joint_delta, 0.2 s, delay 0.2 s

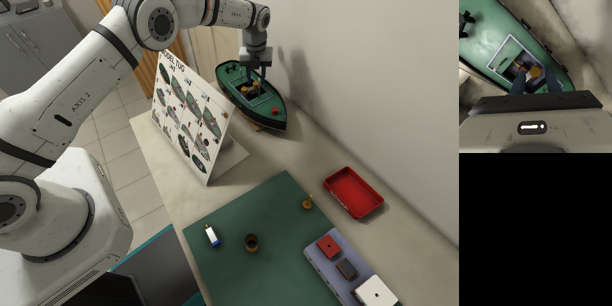R joints -12 69 49 0 62 149, 774 158 116, 0 0 -100, 69 -73 0, 40. Torso joints 604. Base. Camera 307 -386 675, 28 50 -82, 79 -60 -10

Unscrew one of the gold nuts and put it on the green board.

R501511496503494496500 B500500500
